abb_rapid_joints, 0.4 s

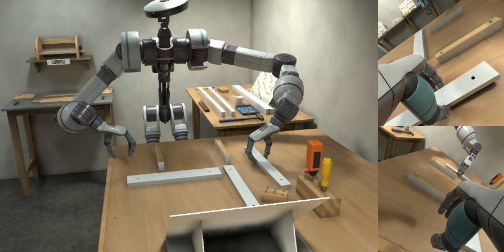R joints 45 47 -14 107 93 -88 -60, 590 -268 874, 0 14 -99, 1 99 14, 50, tips 22 22 153, 30 93 155, 6 93 154. L joints 94 64 -86 89 118 -60 -75, 676 355 825, 0 0 -100, -6 100 0, 38, tips 22 -27 153, 30 -86 154, 5 -86 155. Torso joints 455. Base. Camera 2153 -198 1496, -94 15 -31, 16 99 -3
T_ROB_R: MoveAbsJ [44.7,46.7,-13.9,106.8,93.0,-88.3,-60.1], vmax, fine, tool0;
T_ROB_R: g_MoveTo 50.3;
T_ROB_R: Set_thumb [21.8,22.4,152.8];
T_ROB_R: Set_index [29.7,93.2,154.5];
T_ROB_R: Set_middle [5.8,93.0,154.2];
T_ROB_L: MoveAbsJ [94.3,64.0,-86.1,89.2,117.6,-60.1,-75.0], vmax, fine, tool0;
T_ROB_L: g_MoveTo 38.5;
T_ROB_L: Set_thumb [21.7,-27.0,152.7];
T_ROB_L: Set_index [30.1,-85.6,154.1];
T_ROB_L: Set_middle [5.4,-86.2,154.6];
Set_torso [454.6];
Set_base [0.0,0.0,0.0];

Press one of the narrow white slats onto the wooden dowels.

T_ROB_R: g_MoveTo 50.0;
T_ROB_R: Set_thumb [21.9,22.4,152.8];
T_ROB_R: Set_index [29.6,92.5,154.5];
T_ROB_R: Set_middle [5.8,92.8,154.4];
T_ROB_L: MoveAbsJ [95.8,65.0,-84.7,90.9,117.3,-62.2,-72.9], vmax, fine, tool0;
T_ROB_L: g_MoveTo 23.9;
T_ROB_L: Set_thumb [25.7,-67.1,139.7];
T_ROB_L: Set_index [29.6,-60.0,146.0];
T_ROB_L: Set_middle [5.8,-71.7,149.9];
Set_base [-0.1,-0.2,0.0];
